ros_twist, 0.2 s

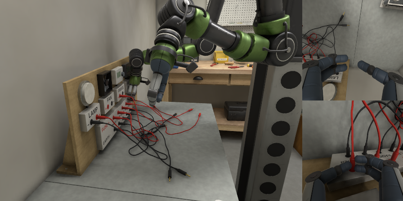R 523 -120 895, 13 26 -96, -12 96 24, 5, tips 0 -11 127, 12 12 131, -12 10 131. L 314 390 1075, 22 0 -97, 0 100 0, 20, tips 0 19 129, 12 -18 130, -12 -18 130. Base. Camera 225 874 1252, 18 -93 -33, -98 -18 -2

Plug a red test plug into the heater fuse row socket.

right_twist: {linear: {x: -0.024, y: -0.002, z: 0.002}, angular: {x: 0.00, y: 0.00, z: 0.00}}
right_gripper: {position: 0.000}
right_thumb: {thumb_x: 0.000, thumb_y: 0.000, thumb_z: 0.000}
right_index: {index_x: 0.000, index_y: 0.011, index_z: 0.007}
right_middle: {middle_x: 0.000, middle_y: 0.011, middle_z: 0.008}
left_twist: {linear: {x: 0.000, y: 0.000, z: 0.000}, angular: {x: 0.00, y: 0.00, z: 0.00}}
left_gripper: {position: 0.020}
left_thumb: {thumb_x: 0.000, thumb_y: 0.000, thumb_z: 0.000}
left_index: {index_x: 0.000, index_y: 0.000, index_z: 0.000}
left_middle: {middle_x: 0.000, middle_y: 0.000, middle_z: 0.000}
cmd_vel: {linear: {x: 0.000, y: 0.000}, angular: {z: 0.00}}
